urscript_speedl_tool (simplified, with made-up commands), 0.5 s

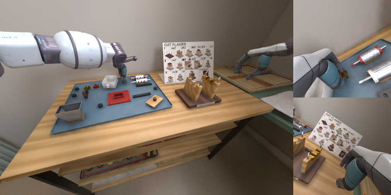R 531 231 500, -5 99 9, -21 -10 97, 47, tips 21 25 153, 30 91 154, 6 92 154. L -178 365 686, 0 100 1, 33 0 -94, 8, tips 22 -37 154, 24 -76 156, 8 -54 93. Camera 397, 0 62 78, 100 0 0

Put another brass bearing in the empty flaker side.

right: speedl(in_tool([0.000, 0.000, 0.000, 0.00, 0.00, 0.00]), a=5)
right: rq_move(156)
right: set_thumb([0.000, 0.000, 0.000])
right: set_index([0.000, 0.000, 0.000])
right: set_middle([0.000, 0.000, 0.000])
left: speedl(in_tool([0.000, 0.000, 0.000, 0.00, 0.00, 0.00]), a=5)
left: rq_move(255)
left: set_thumb([0.002, -0.020, -0.005])
left: set_index([0.003, 0.018, -0.007])
left: set_middle([-0.001, 0.001, -0.012])
